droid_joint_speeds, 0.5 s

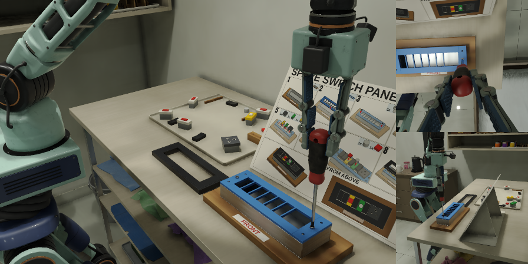R joints 48 47 -15 51 11 84 -72, 394 -520 254, 0 0 -100, 21 -98 0, 31. Torso joints 379. Base. Camera -73 -866 545, 49 76 -44, 82 -56 -6

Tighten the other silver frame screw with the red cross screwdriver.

[-0.14, 0.08, -0.36, -0.06, 0.26, 0.06, 2.08, 0.84, 0.000, 0.000, 0.000, 0.000]
